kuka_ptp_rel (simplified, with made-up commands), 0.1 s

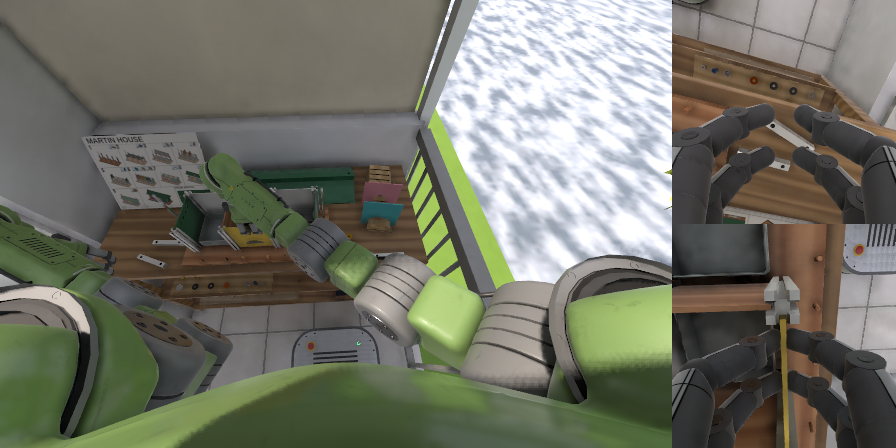R joints -48 51 9 38 138 122 6, 480 249 171, -2 -1 -100, -100 0 2, 0, tips 18 -7 145, 18 7 146, -18 7 146, -18 -7 146. L joints 60 13 60 37 125 141 -11, 334 642 216, 0 0 -100, -24 97 0, 13, tips 19 14 146, 18 -15 146, -18 -14 146, -18 15 147. Torso joints 774. Base. Camera 100 1 824, 50 -3 -86, -5 -100 0

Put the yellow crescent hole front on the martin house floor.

R: PTP_REL {A1 -0.03, A2 0.31, A3 -0.32, A4 -0.26, A5 0.25, A6 -0.43, A7 0.27}
R: SET_thumb({thumb_x 0.0, thumb_y -11.0, thumb_z 6.0})
R: SET_index({index_x 0.0, index_y 16.0, index_z 10.0})
R: SET_middle({middle_x 0.0, middle_y 17.0, middle_z 11.0})
R: SET_ring({ring_x 0.0, ring_y -17.0, ring_z 11.0})
L: GRIP(13.2)
